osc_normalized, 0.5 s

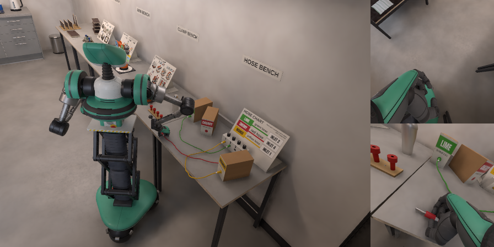R 212 -314 -2, 17 12 -98, 55 -83 0, 5, tips 17 32 106, 18 60 109, 7 44 74, -10 40 66, -21 39 60. L 290 272 137, 41 -47 -78, 17 -80 57, 14, tips 17 -27 107, 17 -67 108, 7 -44 74, -10 -40 66, -22 -39 59. Base. Camera -1330 -459 1259, 81 -1 -59, 2 -100 6

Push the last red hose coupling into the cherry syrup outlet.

[0.000, 0.000, 0.000, 0.000, 0.000, 0.000, 1.00, 0.013, 0.095, -0.056, 0.017, -0.082, -0.060, 0.000, 0.000, -0.019, 0.000, -0.001, -0.016, -0.002, 0.001, -0.019, 0.000, 0.000, 0.000, 0.000, 0.000, 0.000, 0.72, 0.000, 0.000, 0.000, 0.000, 0.000, 0.000, 0.000, 0.000, 0.000, 0.000, 0.000, 0.000, 0.000, 0.000, 0.000, 0.000, 0.000, 0.000]
